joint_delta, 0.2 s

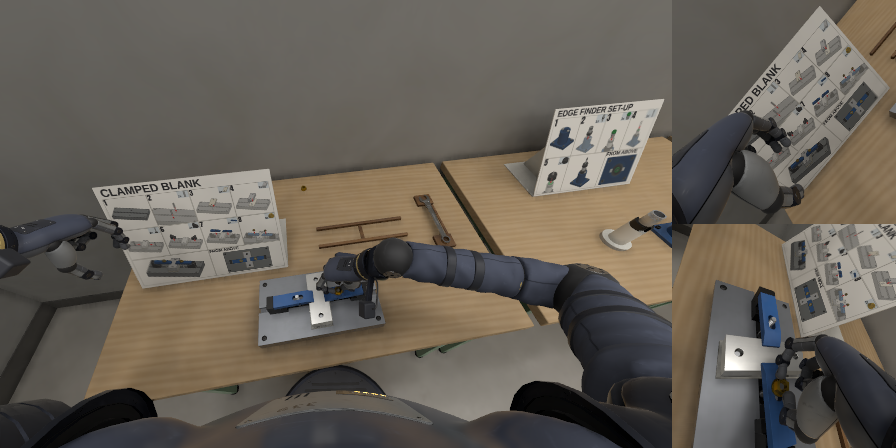R joints 45 38 -80 121 45 -56 13, 355 -10 85, -4 -2 -100, 37 93 -3, 1, tips 9 36 107, 27 58 108, 6 44 72, -10 41 64, -22 40 58. L joints 99 116 -99 132 82 -56 8, 351 429 273, 0 0 -100, -98 18 0, 49, tips 15 -15 124, 24 -78 125, 6 -79 125, -10 -40 66, -21 -39 60. Torso joints 838. Base. Camera 123 -1 680, 59 -1 -80, -1 -100 0

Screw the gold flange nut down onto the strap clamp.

R499500500499499501500499t506503498i495496497m500500499r500500500l500500500 L500500500500500500500501t500500500i500500500m500500500r500500499l500500500 B500500500
